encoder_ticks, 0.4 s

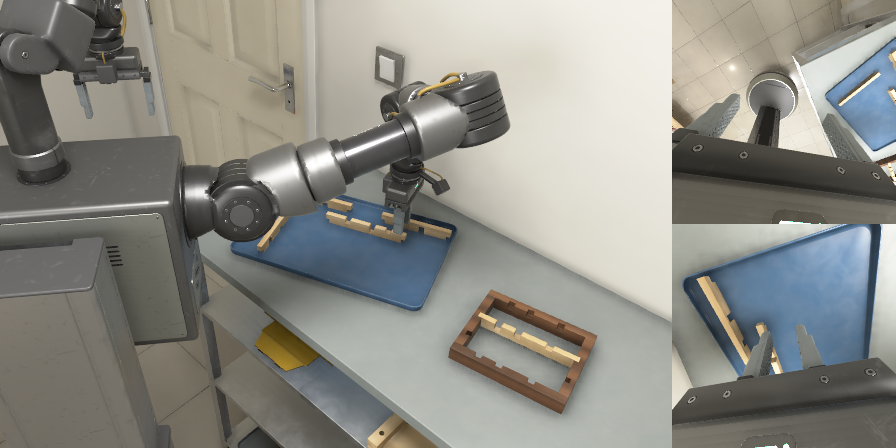R joints -11 108 -11 113 -63 8 58, 330 -588 96, -1 0 -100, -83 55 1, 32. L joints 144 -6 -122 93 -47 51 -165, 457 -22 340, 0 0 -100, 0 -100 0, 110. Torso joints 783. Base. Camera -700 -297 938, 77 -11 -62, -13 -99 1
1921,3277,1926,3331,1328,2140,2711,32,3689,1978,665,3111,1516,2634,166,110,783,0,0,2048

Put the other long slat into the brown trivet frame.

1594,3381,2182,3292,1431,2158,2810,32,3689,1977,665,3110,1516,2635,166,110,783,0,0,2048
